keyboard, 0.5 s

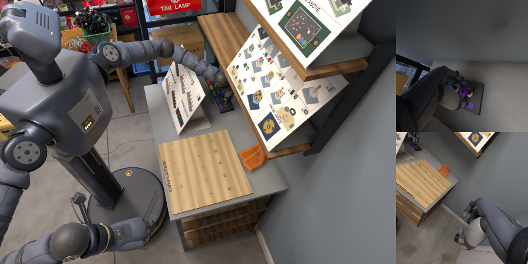R -177 730 164, 0 100 1, 93 0 38, 11, tips 17 28 107, 17 66 108, 6 43 74, -10 40 66, -21 39 60. L 162 1016 959, -7 99 -12, -51 -14 -85, 29, tips 15 -25 124, 24 -69 125, 7 -69 126, -10 -40 66, -22 -39 60. Base. Camera 1082, -1 81 58, 100 1 0

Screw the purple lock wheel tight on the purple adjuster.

L> d1 f1 e30 x17 thumb 1 -13 -3 index -1 7 -1 middle -1 9 -3 ring 0 0 -2 little 1 0 -2
